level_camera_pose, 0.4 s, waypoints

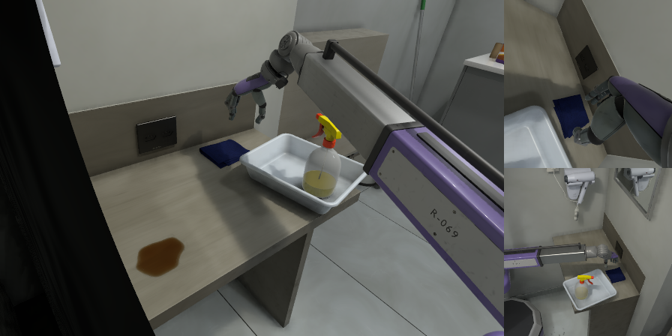R 16 378 851, 3 99 11, -98 1 20, 60, tips 15 10 122, 21 85 123, 4 85 123, -13 85 120, -27 86 105. Camera 534, 5 54 84, 100 -9 0
R504594463503599511402501520060t500500500i500500500m500500500r500500500l500500500

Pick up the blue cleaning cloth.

R491618476500600500406500535061t500499500i500501500r500501500l500501500
